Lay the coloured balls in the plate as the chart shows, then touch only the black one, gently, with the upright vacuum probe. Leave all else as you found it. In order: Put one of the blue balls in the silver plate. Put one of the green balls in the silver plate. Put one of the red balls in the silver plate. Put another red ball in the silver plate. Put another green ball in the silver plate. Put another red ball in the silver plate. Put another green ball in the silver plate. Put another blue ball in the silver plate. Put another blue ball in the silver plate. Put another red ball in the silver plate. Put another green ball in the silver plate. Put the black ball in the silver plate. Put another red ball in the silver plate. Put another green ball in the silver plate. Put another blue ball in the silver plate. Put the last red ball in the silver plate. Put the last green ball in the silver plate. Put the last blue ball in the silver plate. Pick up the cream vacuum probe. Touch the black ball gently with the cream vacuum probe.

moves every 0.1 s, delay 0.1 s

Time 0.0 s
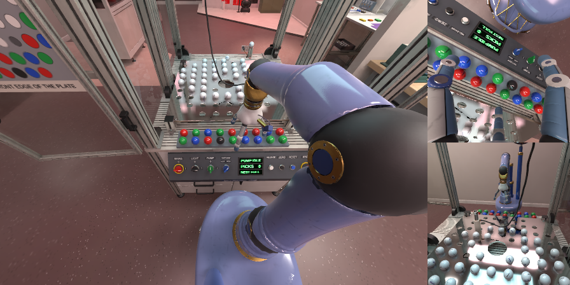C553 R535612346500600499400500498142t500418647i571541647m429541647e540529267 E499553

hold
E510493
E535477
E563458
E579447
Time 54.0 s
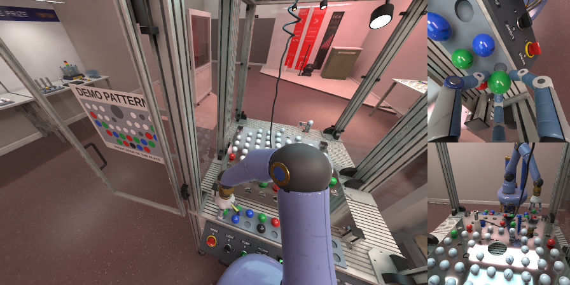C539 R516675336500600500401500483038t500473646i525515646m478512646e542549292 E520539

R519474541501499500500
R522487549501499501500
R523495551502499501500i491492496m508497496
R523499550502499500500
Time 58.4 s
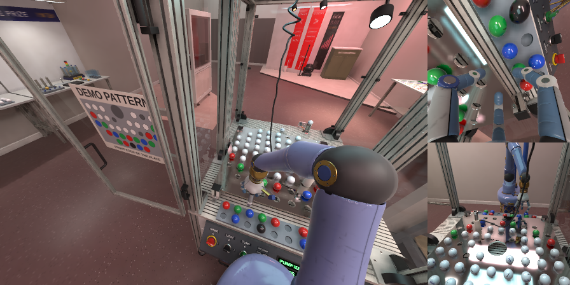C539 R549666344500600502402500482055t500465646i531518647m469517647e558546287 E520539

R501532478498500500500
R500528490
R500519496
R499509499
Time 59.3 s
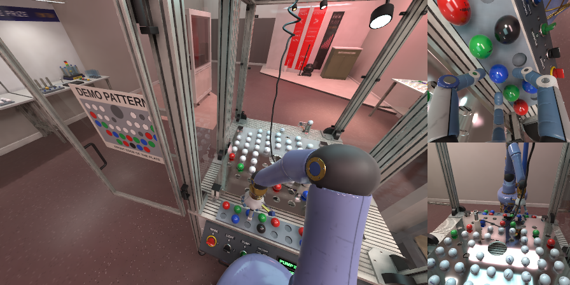C539 R549679335500600500402500482055t500465646i531518647m470518647e558548291 E520539

R500517499t500504500m505497500
R500513499t500504500i495497500m505497500
R500509500t500504500i496498500
R500505500500501500500t500500501i499499499m502499499
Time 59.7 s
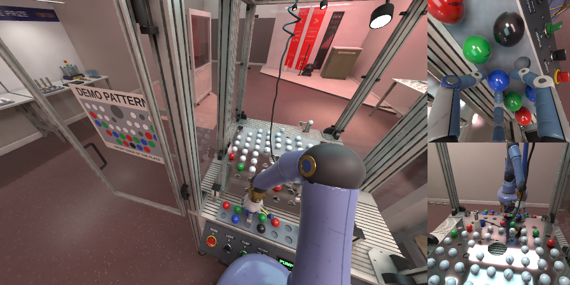C539 R549685335500600500402500482044t500469646i526515647m475515647e558552295 E520539

R500501500t500504499i495497498m506497498
Rt500507497i491495496m510495496
Rt500509497i489494496m511494496
hold
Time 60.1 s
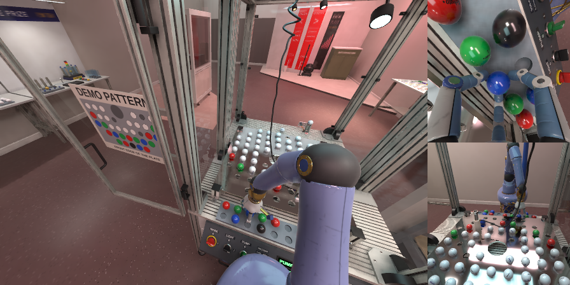C539 R549687335500600500401500483038t500472646i524513646m478513646e558553296 E520539

R500498500t500507498m510494496
R500495500
R500485500
R500473501
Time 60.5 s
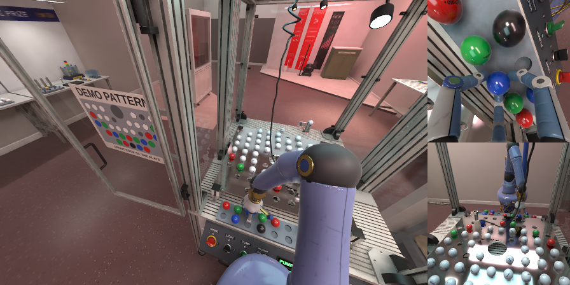C539 R549686335500600500401500483037t500472646i523513646m478513646e558552296 E520539

R502462507
R503457515e499486477
R505463527
R507472539
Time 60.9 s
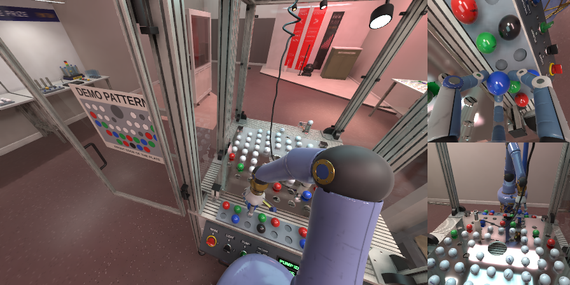C539 R550671338500600500401500483037t500472646i523513646m478513646e558546286 E520539

R509484547
R510493550
R510499551
R510503551
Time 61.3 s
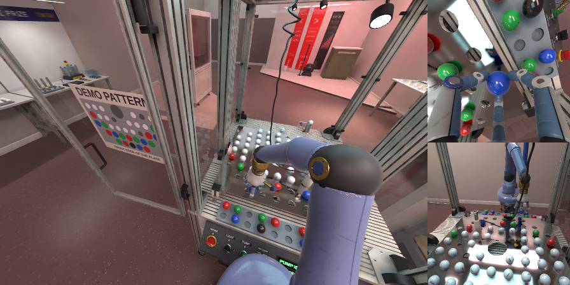C539 R553663357500600499401500483037t500472646i523513646m478513646e561550293 E520539

R509510548
R509517543
R506521530
R503522516
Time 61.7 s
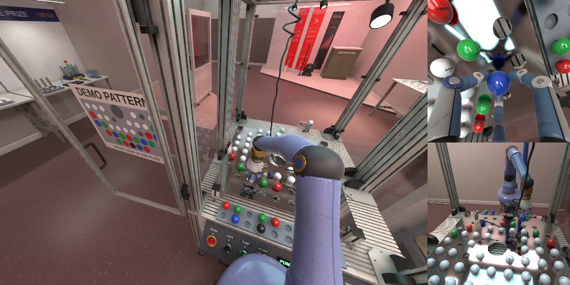C539 R557667377500600499401500483037t500472646i523513646m478513646e563564307 E520539

R501519506
R500515502
hold
R500502499
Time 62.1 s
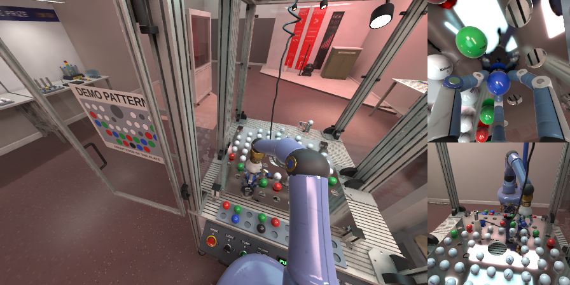C539 R558675382500600500401500483037t500472646i523513646m478513646e563570312 E520539

hold
hold
Rt500505498i492496497m508496497
Rt500502499i497499499m503499499
Rt500499500i501500500m499500500
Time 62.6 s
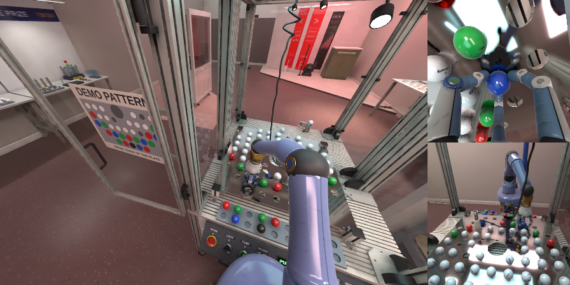C539 R558675381500600500401500483037t500472646i523513646m478513646e563570312 E520539

Rt500499500i501501500m499501500
Rt500498500i502501500m498501500
Rt500498500i502501500m498501500
Rt500495500i504503500m494503500
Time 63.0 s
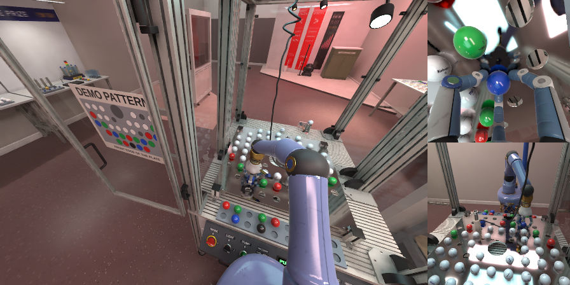C539 R558675381500600500401500483042t500470646i525514646m476514646e563570312 E520539

Ri504503500m494503500
Rm495503500
Ri502501500
R500498500
